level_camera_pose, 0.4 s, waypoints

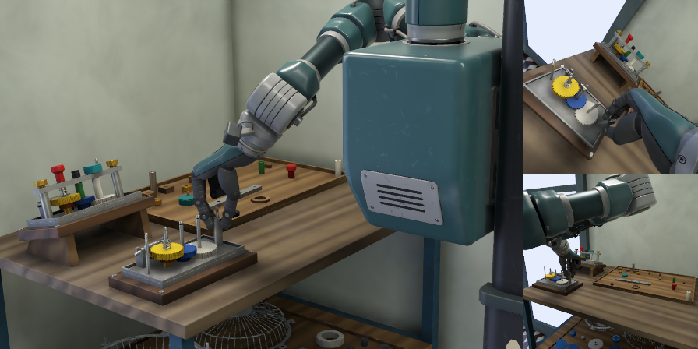R -85 449 1330, 0 100 1, -88 -1 48, 7, tips 15 33 124, 24 55 126, 6 56 126, -10 42 57, -22 42 52. Camera 518, -1 27 96, 100 3 0
R479612583500600501412499548007t500500500i500500500m500500500r500500500l500500500

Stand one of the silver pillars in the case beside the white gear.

R479612583500600501412499548024t500491500i500512500m500511500r500500502l501498503
